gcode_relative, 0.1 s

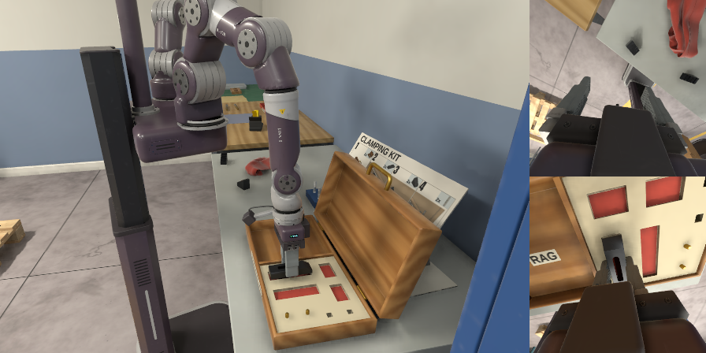R 162 -464 55, 0 -8 -100, -27 -96 8, 30. L 243 412 254, 0 1 -100, 18 -98 -1, 94. Base. Camera -166 -1022 572, 39 83 -40, 90 -44 -1

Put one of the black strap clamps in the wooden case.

T1 G91 G1 X-0.7 Y1.1 Z-0.5 A0.0 B0.0 C0.0 S19.3
T2 G91 G1 X0.1 Y-0.5 Z0.2
